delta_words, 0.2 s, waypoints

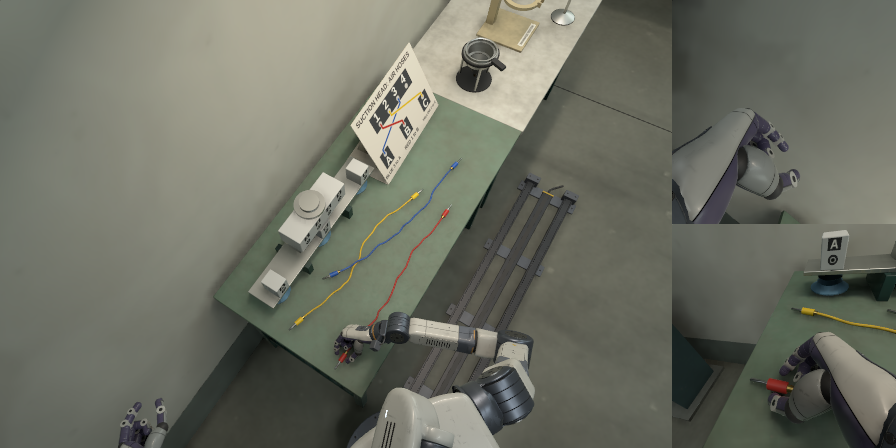R -83 1535 291, -41 73 -55, -80 0 60, 15, tips 16 25 124, 15 68 126, 6 44 74, -10 40 66, -22 39 59. L -440 981 91, -13 33 94, 99 -2 14, 15, tips 15 -25 124, 15 -68 125, 6 -44 74, -10 -40 66, -21 -39 60. Base. Camera 1549, -6 90 44, 100 7 0

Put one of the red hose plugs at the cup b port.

R down 2 close 8t499505500i500494500m500500500r500500500l500500500 L right 0 open 1t500500500i500500500m500500500r500500500l501500500 B500500500
